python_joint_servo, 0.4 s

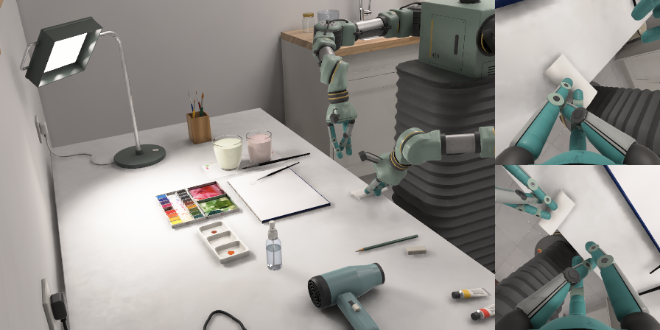R joints 90 6 -101 78 -103 78 -60, 516 83 106, -3 24 -97, 31 -92 -24, 30, tips 0 26 136, 16 14 156, -19 10 156. L joints 49 53 -63 94 -97 66 -86, 495 191 30, 10 -67 -73, -7 -74 67, 29, tips 0 -34 130, 12 -11 156, -15 -7 156. Torso joints 323. Camera 1290 1393 753, -30 -86 -41, -93 36 -8
right.servo_j([1.568, 0.102, -1.769, 1.359, -1.806, 1.366, -1.052])
right.gripper.move(0.030)
right.move_thumb(0.000, 0.026, 0.136)
right.move_index(0.016, 0.014, 0.156)
right.move_middle(-0.019, 0.010, 0.156)
left.servo_j([0.852, 0.920, -1.106, 1.637, -1.694, 1.152, -1.496])
left.gripper.move(0.029)
left.move_thumb(0.000, -0.034, 0.130)
left.move_index(0.012, -0.011, 0.156)
left.move_middle(-0.015, -0.007, 0.156)
torso.move(0.323)

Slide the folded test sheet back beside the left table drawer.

right.servo_j([1.568, 0.100, -1.769, 1.354, -1.805, 1.368, -1.056])
right.gripper.move(0.142)
right.move_thumb(0.000, -0.081, 0.148)
right.move_index(0.070, 0.041, 0.147)
right.move_middle(-0.071, 0.041, 0.146)
left.servo_j([0.848, 0.915, -1.112, 1.625, -1.699, 1.152, -1.502])
left.gripper.move(0.041)
left.move_thumb(0.000, -0.035, 0.129)
left.move_index(0.019, -0.026, 0.157)
left.move_middle(-0.016, -0.020, 0.157)
